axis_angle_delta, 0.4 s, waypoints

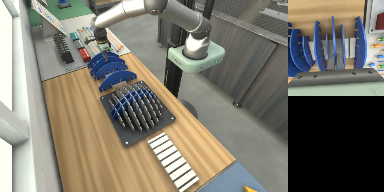R -214 -520 93, 1 0 -100, -100 -1 -1, 4. Base. Camera 662 -721 674, -59 32 -74, 49 87 -2

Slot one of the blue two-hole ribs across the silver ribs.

position: 0.0 0.0 1.4; rotation: -0.95 -0.31 0.06 0.1; gripper: 0.0
